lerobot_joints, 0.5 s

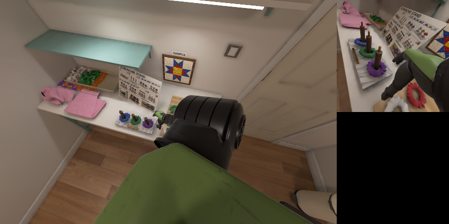R joints -27 26 99 -34 60, 350 -320 863, 19 20 -96, 82 -57 4, 96, tips 15 -12 123, 24 105 125, 6 106 125, -10 40 66. Torso joints 902. Base. Head -58 60. Camera 85 -57 1640, 26 -42 -87, -85 -53 0
{"j1.pos": -26.6, "j2.pos": 25.8, "j3.pos": 98.9, "j4.pos": -33.6, "j5.pos": 59.7, "grip.pos": 100, "thumb_x.pos": 15.4, "thumb_y.pos": -11.8, "thumb_z.pos": 123.0, "index_x.pos": 23.9, "index_y.pos": 105.2, "index_z.pos": 124.5, "middle_x.pos": 6.1, "middle_y.pos": 106.3, "middle_z.pos": 125.4, "ring_x.pos": -10.0, "ring_y.pos": 40.3, "ring_z.pos": 65.9, "t1.pos": 902.2, "forward.pos": 0.0, "left.pos": 0.0, "turn_left.pos": 0.0, "pan.pos": -58.0, "tilt.pos": 60.1}

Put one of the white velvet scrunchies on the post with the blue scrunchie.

{"j1.pos": -37.0, "j2.pos": 29.3, "j3.pos": 98.4, "j4.pos": -24.6, "j5.pos": 58.1, "grip.pos": 100, "thumb_x.pos": 15.5, "thumb_y.pos": -11.6, "thumb_z.pos": 123.7, "index_x.pos": 23.9, "index_y.pos": 105.5, "index_z.pos": 124.6, "middle_x.pos": 6.1, "middle_y.pos": 106.5, "middle_z.pos": 125.4, "ring_x.pos": -10.0, "ring_y.pos": 40.3, "ring_z.pos": 66.0, "t1.pos": 902.2, "forward.pos": 0.0, "left.pos": 0.0, "turn_left.pos": 0.0, "pan.pos": -58.0, "tilt.pos": 60.1}
